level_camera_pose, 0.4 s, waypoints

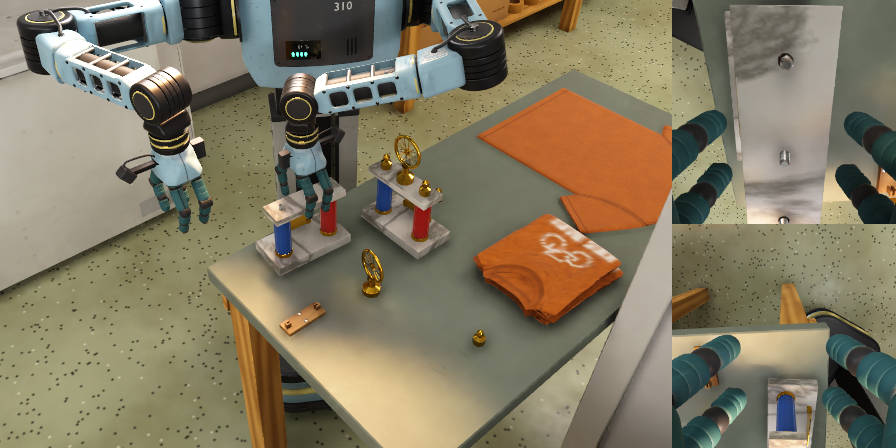R -254 745 856, 0 100 0, -61 0 79, 49, tips 19 -33 131, 19 33 131, -19 32 131, -19 -32 131. L -60 844 1007, 0 100 0, 58 0 -82, 68, tips 18 43 131, 19 -41 131, -19 -41 131, -19 42 131. Base. Camera 985, 0 67 74, 100 0 0
R436686464500600500439500579049t500500500i500500500m500500500r500500500 L485711502500600500558500418068t500500500i500500500m500500500r500500500 B500500500

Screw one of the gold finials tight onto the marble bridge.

R436686464500600500439500579050 L485709502500600500558500418070t500501500i500498500m500498500r500502500
